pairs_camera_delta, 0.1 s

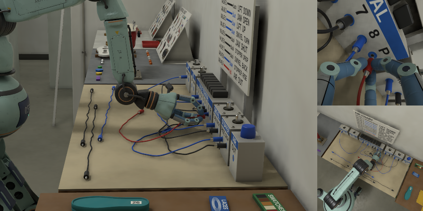R 133 34 1729, 94 31 13, 20 -22 -96, 8, tips 0 -14 145, 9 5 144, -10 7 145. Base. Camera 1344, 2 -96 -28

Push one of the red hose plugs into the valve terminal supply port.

position x=+2 y=+1 z=+0 rotation rx=-0.2 ry=-0.5 rz=+1.6 grip=-8 thumb thumb_x=+0 thumb_y=+12 thumb_z=-6 index index_x=-14 index_y=-8 index_z=-9 middle middle_x=+15 middle_y=-10 middle_z=-9 | base forward=+0 left=+0 turn_left=+0.0
